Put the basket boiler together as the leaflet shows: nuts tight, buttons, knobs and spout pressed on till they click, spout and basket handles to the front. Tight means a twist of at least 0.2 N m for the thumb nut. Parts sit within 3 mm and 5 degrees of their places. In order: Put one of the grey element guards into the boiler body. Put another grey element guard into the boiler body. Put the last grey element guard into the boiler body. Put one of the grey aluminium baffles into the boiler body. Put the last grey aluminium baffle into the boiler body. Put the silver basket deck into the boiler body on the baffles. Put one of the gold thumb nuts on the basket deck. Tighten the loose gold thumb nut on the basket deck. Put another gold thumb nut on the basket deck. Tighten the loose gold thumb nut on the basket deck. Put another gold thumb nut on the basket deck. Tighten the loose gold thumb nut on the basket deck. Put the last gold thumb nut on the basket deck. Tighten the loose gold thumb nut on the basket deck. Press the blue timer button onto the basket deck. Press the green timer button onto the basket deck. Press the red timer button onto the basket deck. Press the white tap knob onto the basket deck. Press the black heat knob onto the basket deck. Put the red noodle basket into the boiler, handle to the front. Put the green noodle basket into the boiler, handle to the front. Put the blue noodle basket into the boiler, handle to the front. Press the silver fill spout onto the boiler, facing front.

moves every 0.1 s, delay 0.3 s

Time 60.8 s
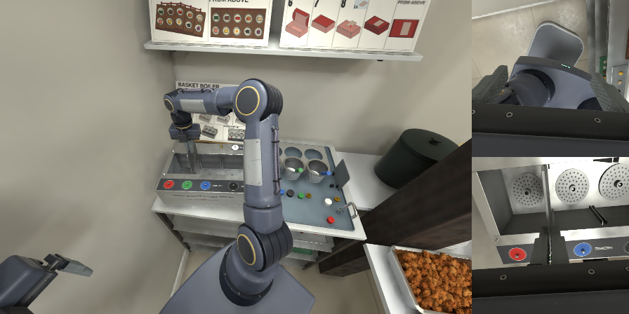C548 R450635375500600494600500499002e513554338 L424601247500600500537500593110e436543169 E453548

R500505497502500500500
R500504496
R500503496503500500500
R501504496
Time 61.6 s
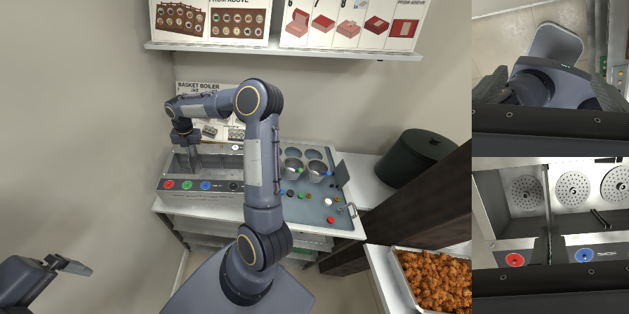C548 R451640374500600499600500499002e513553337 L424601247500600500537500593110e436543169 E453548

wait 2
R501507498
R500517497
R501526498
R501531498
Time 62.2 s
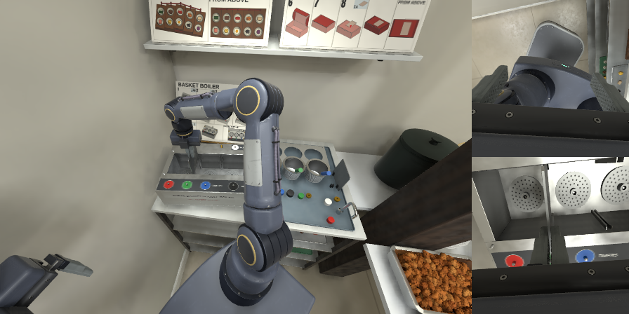C548 R451640374500600500600500499002e513553337 L424601247500600500537500593110e436543169 E453548

R501532498e495513513
R501530498e495513513
R501527498
R501522498
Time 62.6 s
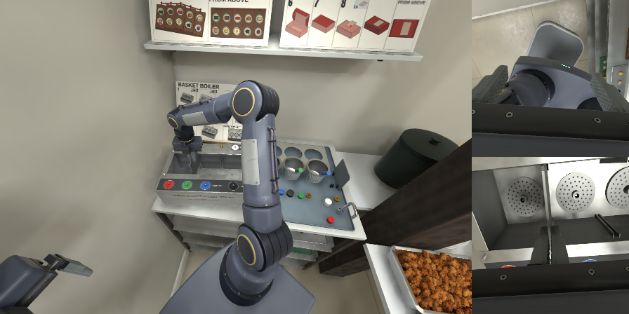C548 R451650374500600500600500499002e511556339 L424601247500600500537500593110e436543169 E453548

R501514498
hold
hold
hold
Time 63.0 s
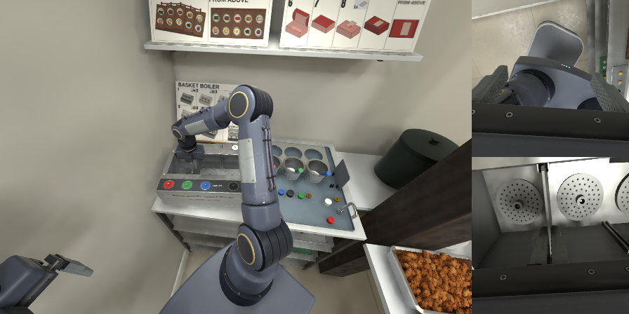C548 R451662374500600500600500499002e509561344 L424601247500600500537500593110e436543169 E453548

R501500498
R501502498
R501503498
R501503498
R501503498
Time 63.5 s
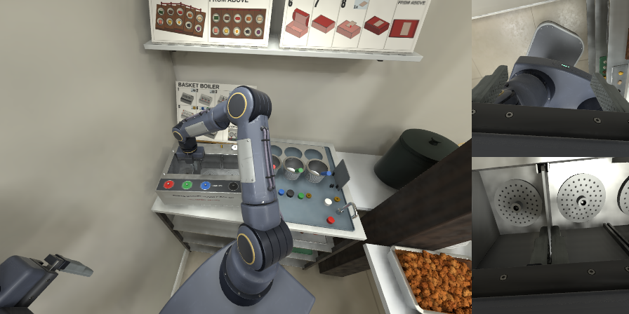C548 R451663374500600500600500499002e509561344 L424601247500600500537500593110e436544169 E453548

hold
hold
R501500498500500500516
hold
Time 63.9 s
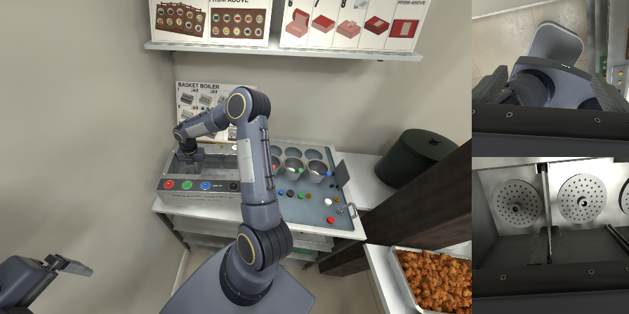C548 R451665374500600499600500499002e508562345 L424601247500600500537500593110e436544169 E453548

hold
hold
hold
hold
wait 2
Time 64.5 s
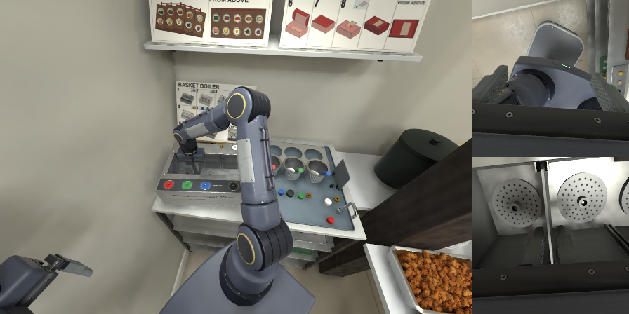C548 R451665374500600499600500499018e508562345 L424601247500600500537500593110e436544169 E453548

R501485498
R502470497
R507460497
R516460498500501500503
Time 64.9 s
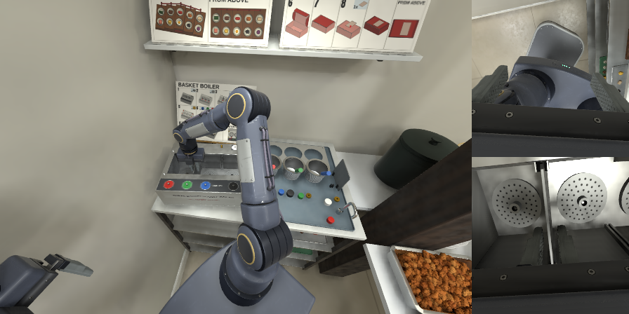C548 R451665374500600499600500499018e508562345 L424601247500600500537500593110e436543169 E453548

R530466499
R542476500
R551485500500501500500
R555491499500501500503
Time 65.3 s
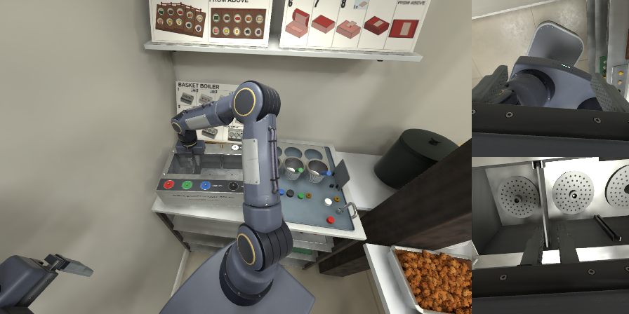C548 R454651373500600500600500499018e514555339 L424601247500600500537500593110e436543169 E453548

R555496499500501500496
R556498499
R555501498
R555502497500501500506
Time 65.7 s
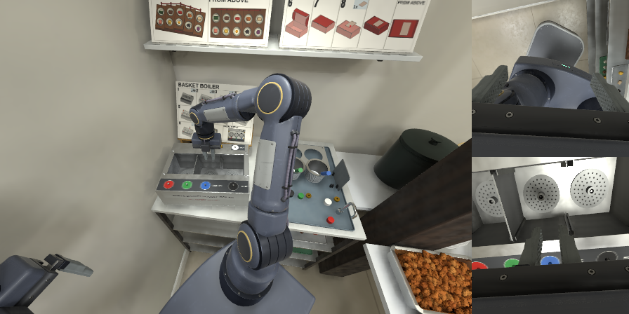C548 R471644374500600500600500498021e526548329 L424601247500600500537500593110e436543170 E453548

R555502497
R555500498
R556499499500501500500
R557498500
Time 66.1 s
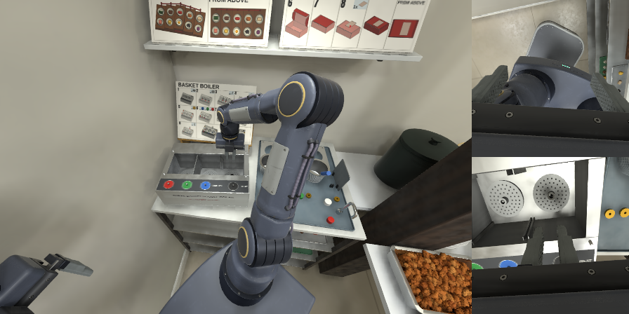C548 R494644374499600500600501497017e535543320 L424601247500600500537500593110e436543170 E453548

R555497499
R551496499500501500500
R552497499
R553499500
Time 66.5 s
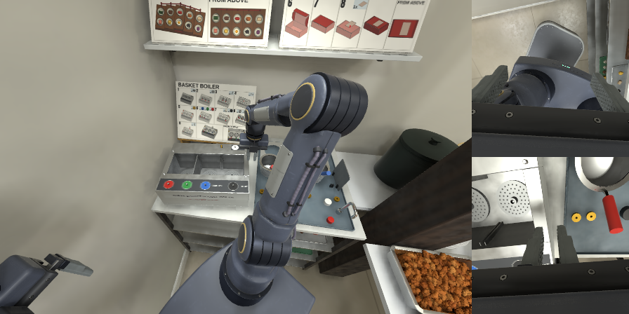C548 R520644374499600500600501495017e538541312 L424601247500600500537500593110e436543170 E453548

R553501500
R552501499500501500500
R554500498
R555500498
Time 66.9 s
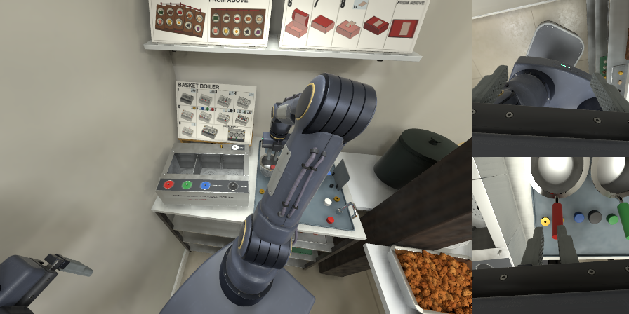C548 R542643375498600500600502494017e540540310 L424601247500600500537500593110e436543170 E453548

R557500499500501499500e512509511
R556499499
R556499497501501500500
R553500496
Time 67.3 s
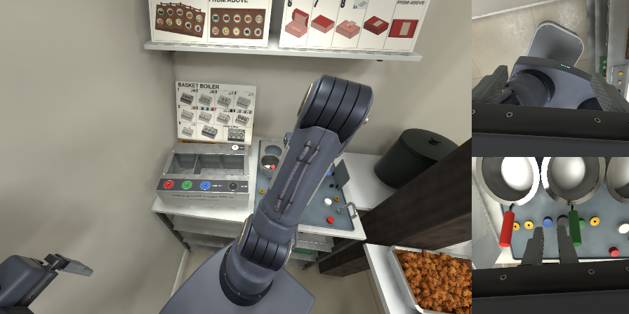C548 R565644375498600500600502494017e542542314 L424601247500600500537500593110e436543170 E453548

R553500496500501500500
R552500497
R553502499
R555504499
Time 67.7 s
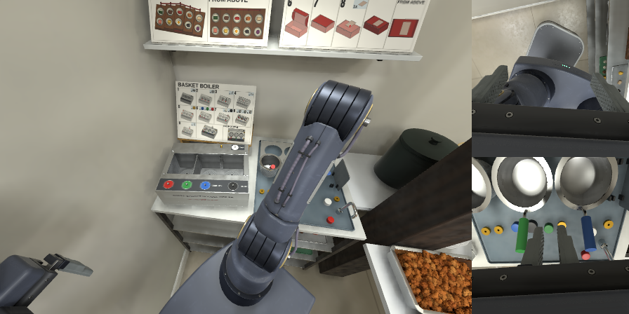C548 R588643375498600500600502492017e548547320 L424601247500600500537500593110e435543170 E453548

R553506498501501500500
R549510496
R543516497500502499500
R533522499
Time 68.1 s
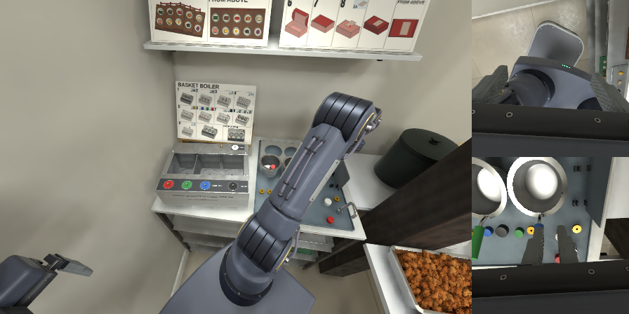C548 R611645375498600500600502492017e558557327 L424601247500600500537500593110e435543170 E453548

R520525500
R508523500501500500500
R502514500
hold
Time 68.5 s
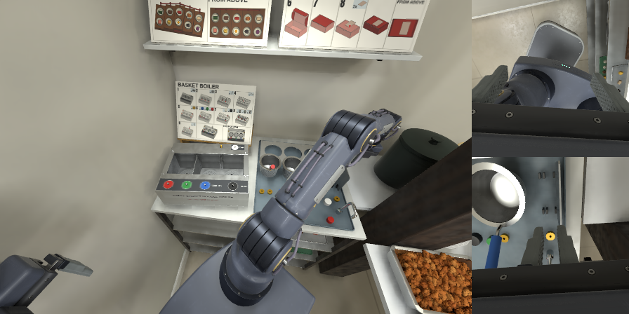C548 R629651374498600500599502490017e570571331 L424601247500600500537500593110e435543170 E453548

hold
hold
hold
R499499500
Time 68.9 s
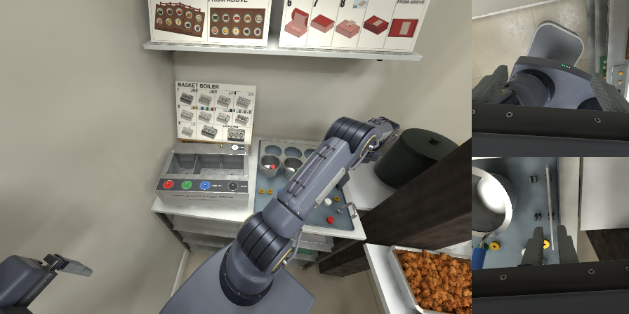C548 R632658374497600500599503490017e572575332 L424601247500600500537500593110e435543169 E453548

R498499500
hold
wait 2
R500511500500501500500
R500522501500502500500
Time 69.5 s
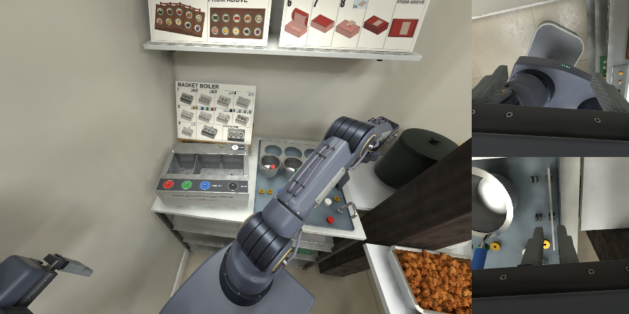C548 R632658375497600500599503490017e572575332 L424601247500600500537500593110e435543170 E453548

R500525500
R500520499
R500511498
hold
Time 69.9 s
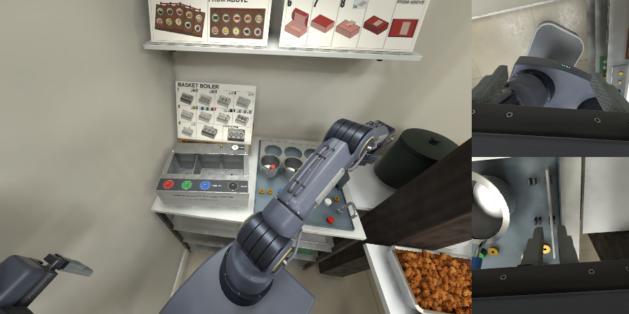C548 R632664375497600500599503488017e573577333 L424601247500600500537500593110e435543170 E453548

hold
R499499499500500500483
hold
hold
hold
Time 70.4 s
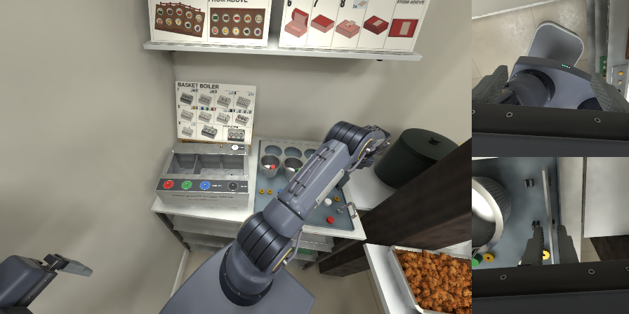C548 R632668375497600500599503488017e574579334 L424601247500600500537500593110e435543169 E453548

hold
hold
hold
hold
R500485500
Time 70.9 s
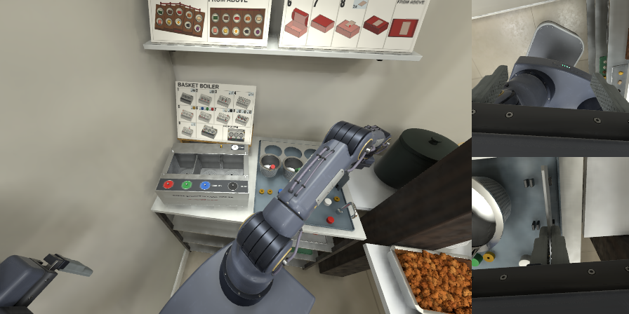C548 R632668375497600500599503488002e574579334 L424601247500600500537500593110e435543170 E453548

R500470500
R500460500
R499459499
R500458500
R500457501
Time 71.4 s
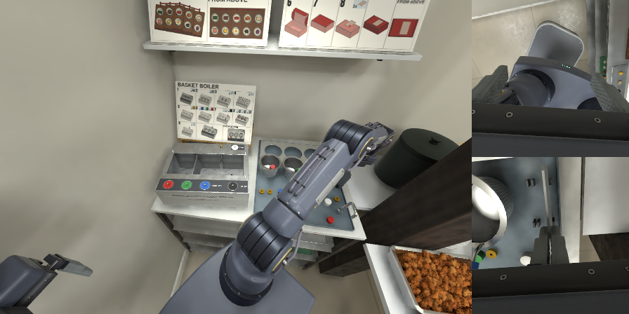C548 R632663375497600500599503488002e573577333 L424601247500600500537500593110e435543169 E453548

R498456500
R495455500
R484456500500499499500
R471459500
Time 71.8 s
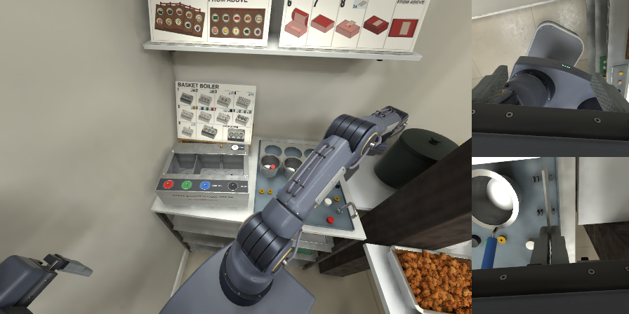C548 R632645375497600500599503488002e571572331 L424601247500600500537500593110e435543169 E453548

R458467500500498500500
R450475500
R446483501
R446489501500499500500
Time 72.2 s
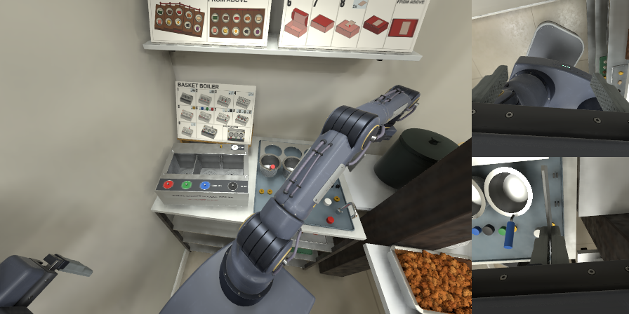C548 R626628376498600500599502489002e564563328 L424601247500600500537500593110e435543169 E453548

R443492500
R441493499500499500500
R443494498
R442496499500499500500
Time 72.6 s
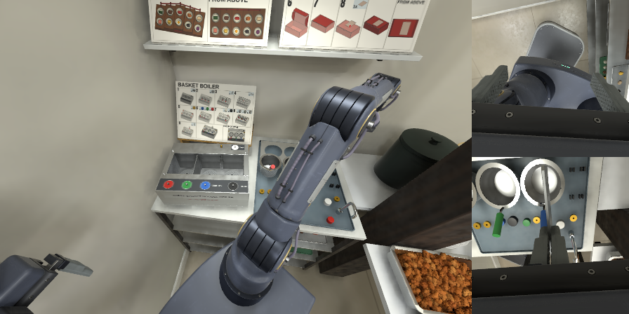C548 R605620376498600500600502491002e551549321 L424601247500600500537500593110e435543170 E453548

R444496499
R446496499500499501500
R445496499500498501500
R445496501
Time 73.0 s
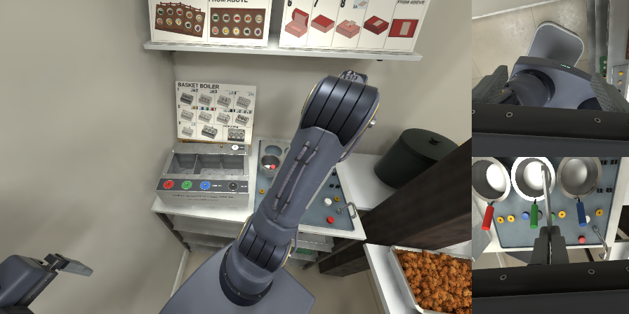C548 R580618375499600500600501492002e541541310 L424601247500600500537500593110e435543170 E453548

R443496500500499500500
R443496498
R444497497500499500500
R444497497
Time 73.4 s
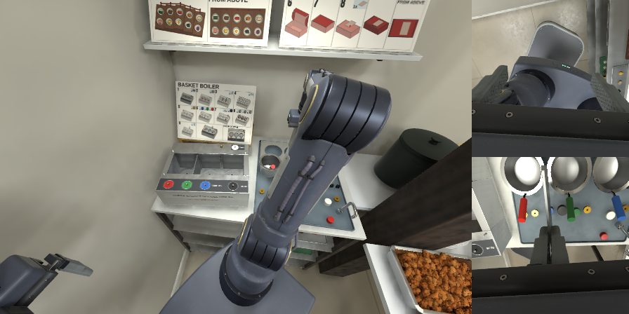C548 R557617375499600500600501494002e538537302 L424601247500600500537500593110e436543170 E453548

R446496499500499500500
R446494500
R447495501500499501500
R448496501500499501500
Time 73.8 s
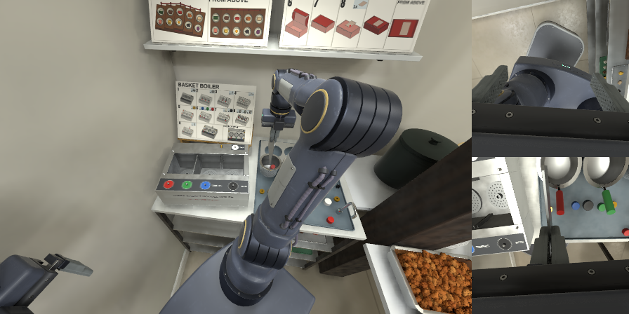C548 R536616374500600500600500495002e538537298 L424601247500600500537500593110e436543170 E453548

R445498501500499500500
R444500502500499500500
R447506502500498500500
R449513503e495512535
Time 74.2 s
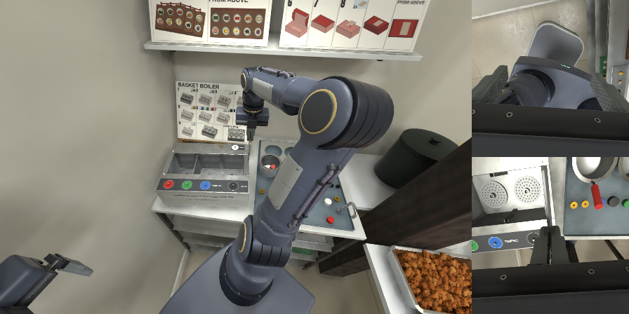C548 R511614374500600500600500496002e539538303 L424601247500600500537500593110e436543170 E453548

R459525502
R471533501500499501500
R484533498
R495526498
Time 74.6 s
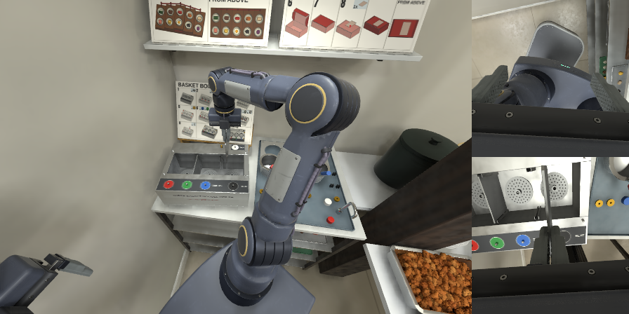C548 R490616374501600500600499498002e537542316 L424601247500600500537500593110e436543170 E453548

R500514498
hold
R501499499
R501499499
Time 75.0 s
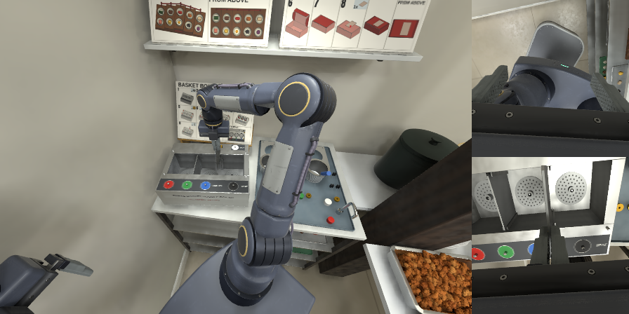C548 R479630375500600500600500499002e534546325 L424601247500600500537500593110e436543169 E453548

hold
hold
R502499499
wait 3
R501500499499500500500
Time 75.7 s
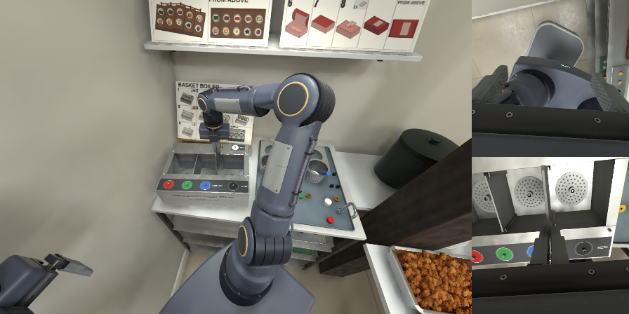C548 R480632374500600500600500499002e534546325 L424601247500600500537500593110e436543170 E453548

R501502500497500500500
R500503501496500500500
R500504500497500500500
R501504499
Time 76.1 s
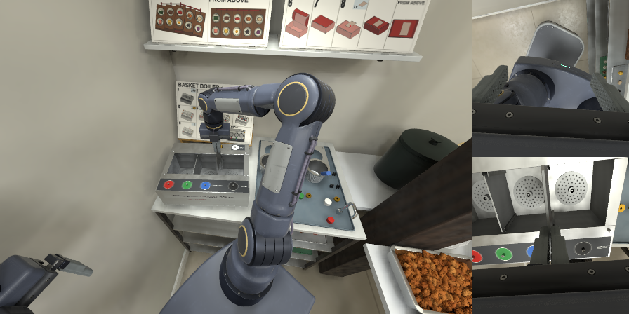C548 R480632375500600498600500499002e534546325 L424601247500600500537500593110e436543170 E453548

R501503499
R501503499
R500503499
R500503500
